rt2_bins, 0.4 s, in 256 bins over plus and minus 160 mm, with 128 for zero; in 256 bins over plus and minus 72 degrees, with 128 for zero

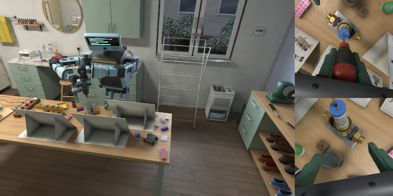R 478 -101 167, 32 47 -82, 82 -57 -1, 90. L 545 -7 292, 1 0 -100, -49 87 -1, 29. Base. Camera 1727 797 1057, -84 -18 -52, -23 97 3

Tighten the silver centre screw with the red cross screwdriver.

0 128 128 128 128 128 128 47 129 128 128 128 128 120 255 128 128 128
